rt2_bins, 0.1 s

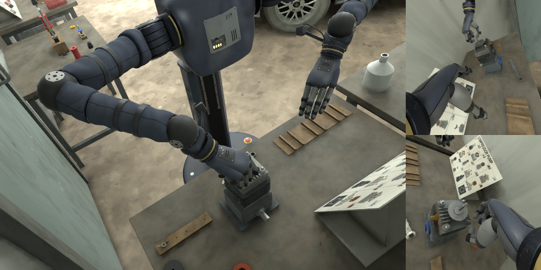R 515 -243 229, 0 0 -100, 67 74 0, 10, tips 18 29 106, 18 65 108, 6 43 74, -10 40 66, -21 39 60. L 440 75 247, 3 -19 -98, -47 87 -18, 96, tips 15 14 122, 21 -109 123, 4 -109 124, -13 -109 121, -28 -107 100. Base. Camera 896 -456 894, -63 25 -74, 52 84 -16

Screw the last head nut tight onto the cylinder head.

0 126 126 129 128 128 114 227 128 128 128 128 128 128 128 128 128 128 128 128 128 128 128 128 128 128 128 128 128 0 128 128 128 128 128 128 128 128 128 128 128 128 128 128 128 128 128 128
